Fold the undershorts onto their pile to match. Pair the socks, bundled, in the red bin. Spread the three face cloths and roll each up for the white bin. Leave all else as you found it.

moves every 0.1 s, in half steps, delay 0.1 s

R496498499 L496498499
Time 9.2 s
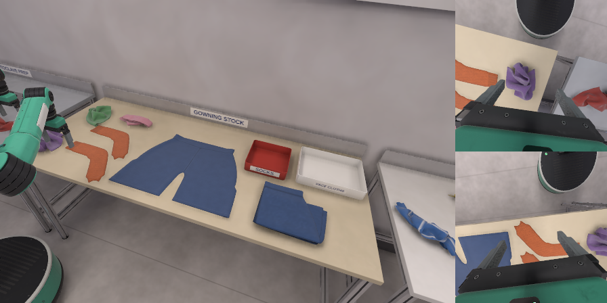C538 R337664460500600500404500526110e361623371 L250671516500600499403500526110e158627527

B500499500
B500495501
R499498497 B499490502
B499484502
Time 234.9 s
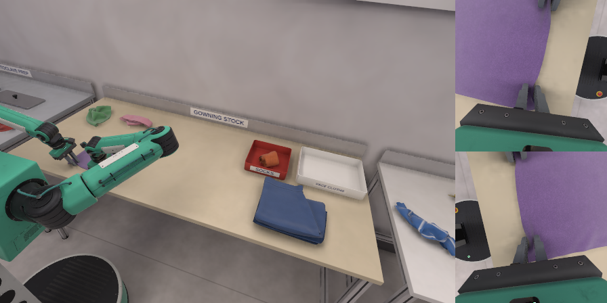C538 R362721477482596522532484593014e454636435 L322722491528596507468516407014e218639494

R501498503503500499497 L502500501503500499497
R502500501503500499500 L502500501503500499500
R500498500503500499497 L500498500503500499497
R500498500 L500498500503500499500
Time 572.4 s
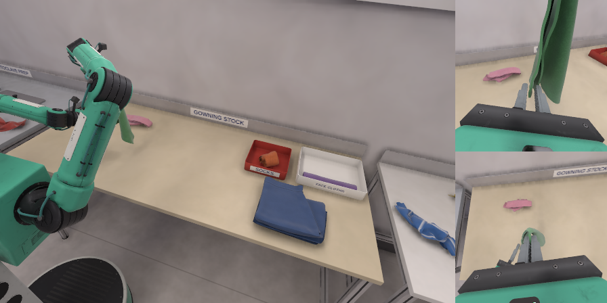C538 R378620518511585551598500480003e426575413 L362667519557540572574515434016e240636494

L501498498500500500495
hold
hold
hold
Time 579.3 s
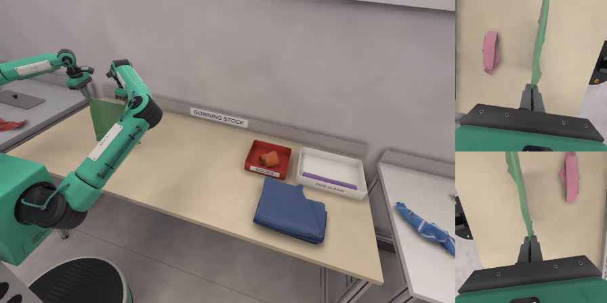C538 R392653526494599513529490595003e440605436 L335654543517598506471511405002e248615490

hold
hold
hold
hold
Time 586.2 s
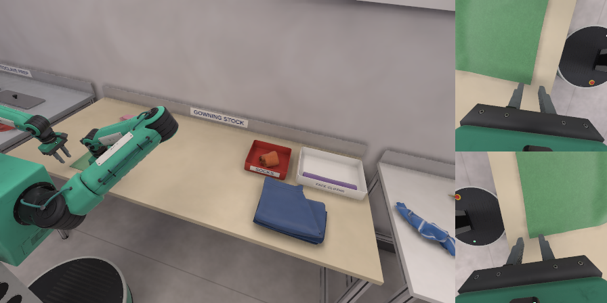C538 R374707466492598516529487595032e456611426 L317708483518598508471513405032e217632483

hold
L499498497
hold
R501498498
hold
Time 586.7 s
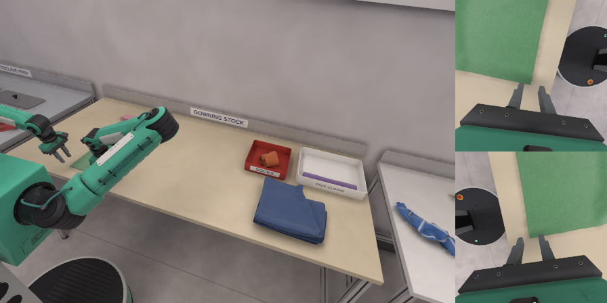C538 R374707466492598515529488595032e456611426 L317708483517598507471512405032e217632483

hold
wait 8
R486516514496500511500 L526516503492500493500
R471534532492500523500 L550532508481502487500
R466542541492500527500 L561542514478504485500e536534528
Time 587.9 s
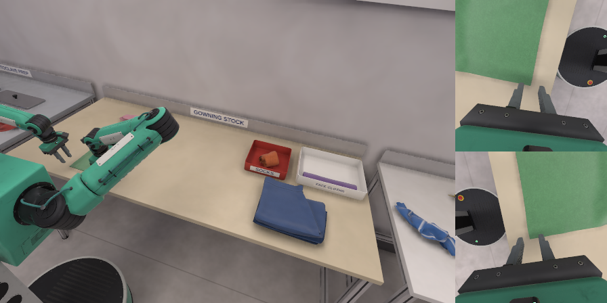C538 R372709468487598513529491595032e457616429 L321710483521598503471509405032e220635486

R469540538494500528500 L557540513480504486500
R480532520496500518500 L537532505488502491500
R492526505 L513524500
R499522497e494512511 L501522498
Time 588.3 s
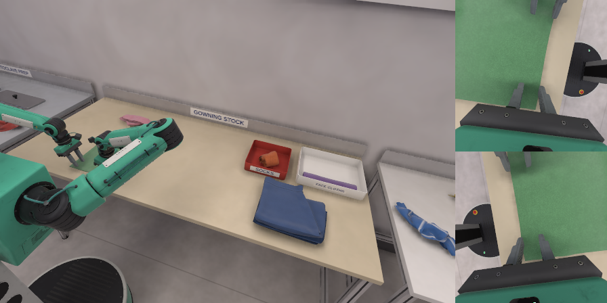C538 R367717475472596509530500595032e458625432 L330718486527596491470500405032e225639489

R499522497e495506509 L498522499
Re498508506 L500514500
R501504498 L499504497
R498500489 L496500488500500500500
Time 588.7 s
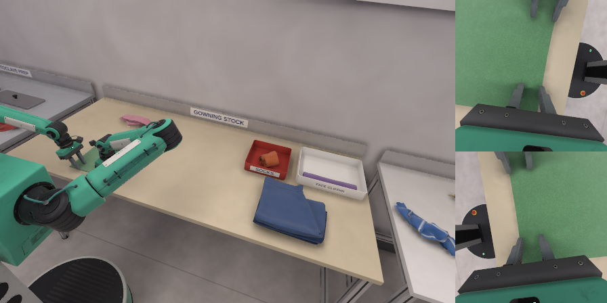C538 R367721475472596509530500595032e457627434 L330722486528596491470500405032e226642490

R494500481 L494502481
R494500476 L492502476
R494500476 L492502476
R492500476 L493502474
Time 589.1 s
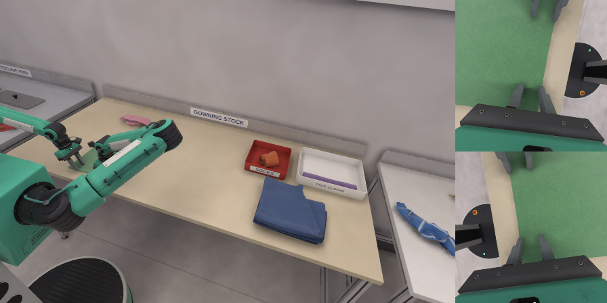C538 R366721472472596509530500595032e458627433 L329722483528596492470501405032e225642489

R492500476 L493502474
R494500476e497496501 L493502474
R493500478e497494501 L494502476
R495500485e497498501 L495502483
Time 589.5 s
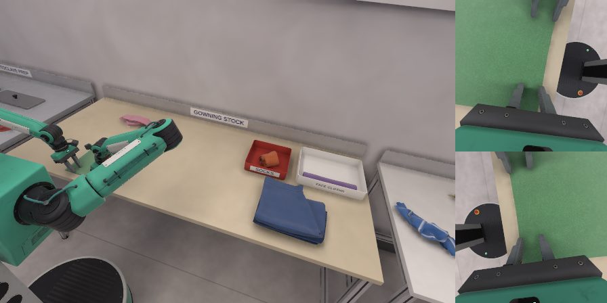C538 R365721467472596509530500595032e458626433 L328722479528596492470501405032e224642489

R498496493e500498500 L496498492500500500500
R500484494504500500500 L496486492505500498500
R499468491511500498500 L497470490510500497500
R496460488514500497500 L496458488512500496500e495474490
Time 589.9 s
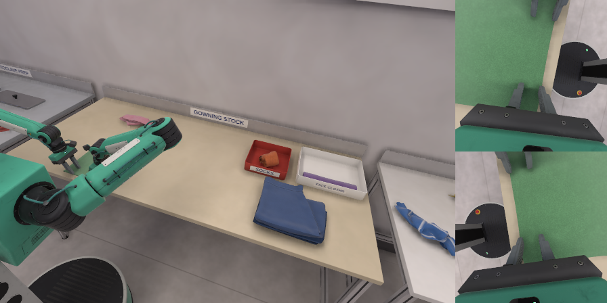C538 R364720465472595510530499595032e457624433 L327721477529595493470502405032e222641488

R495460490512500496500 L498460489514500497500
R498476493508500496500 L498476493
hold
L500498500
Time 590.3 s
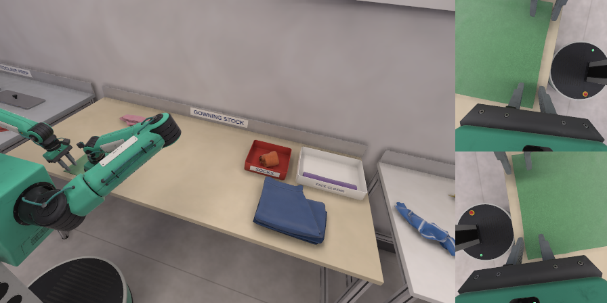C538 R363713463475595518530490595032e457619430 L326714475531595500470510405032e221637486

R500498500
hold
hold
hold
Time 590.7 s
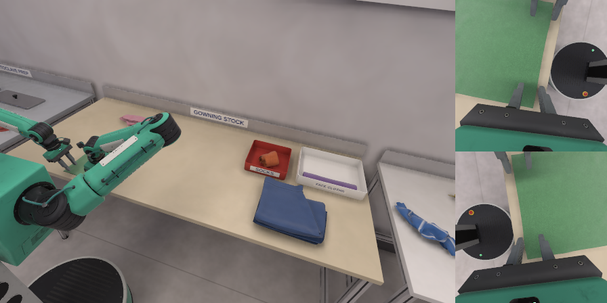C538 R363713464475595518530490595032e457618430 L327714475531595500470510405032e221637486

hold
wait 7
R498520493502500501500 L500520494503500499500
R498540489504500500500e491520518 L497538490505500498500
R497540490 L499538491
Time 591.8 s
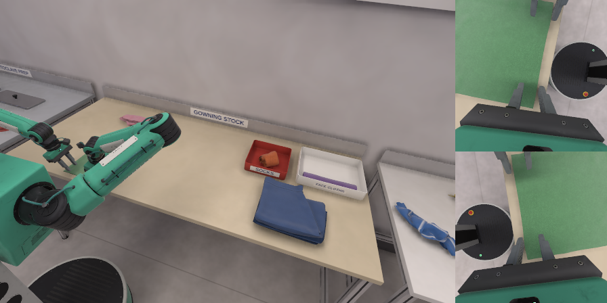C538 R363714463475595519530489595032e457619431 L326715474531595501470511405032e221638487

R499524497 L500526496
R501514498 L501516498
R501508498500500500494 L501508498500500500494
R500504500503500499500 L501504498502500501500
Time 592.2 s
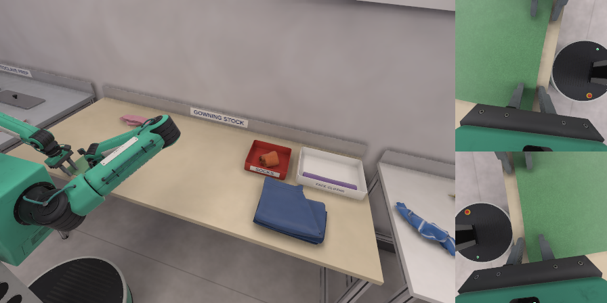C538 R363721462475595520530488595032e456623433 L326722474532595502470512405032e221642488

R502500501504500500490 L502504501504500500489
R501500503504500500492 L502502505505500498500
R502500505503500499490 L504502508505500498492
R502500507505500498500 L503502510
